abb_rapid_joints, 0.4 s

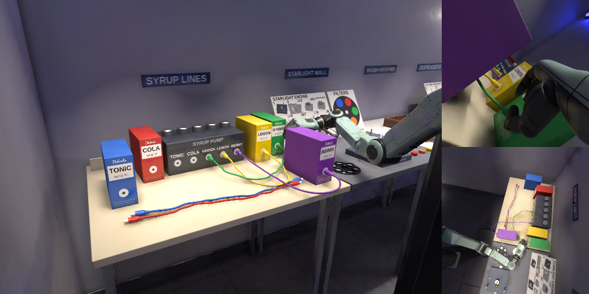R joints 110 36 69 75 -89 -92, 89 -666 944, 50 -44 -75, 80 -11 59, 14, tips 22 33 129, 23 79 131, 8 52 89, -13 48 79. Torso joints 593. Base. Camera 1008 295 1364, -46 -82 -33, -87 49 -1
MoveAbsJ [110.2,35.5,69.1,75.3,-88.7,-92.5], vmax, fine, tool0;
g_MoveTo 13.6;
Set_thumb [22.5,33.0,128.6];
Set_index [23.3,79.2,130.5];
Set_middle [8.0,52.2,89.4];
Set_ring [-13.4,48.2,79.3];
Set_torso [592.6];
Set_base [0.0,0.0,0.0];

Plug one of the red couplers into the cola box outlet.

Set_thumb [22.6,33.1,128.6];
Set_index [23.3,79.0,130.4];
Set_middle [8.0,52.3,89.6];
Set_ring [-13.4,48.7,78.9];
Set_torso [634.5];
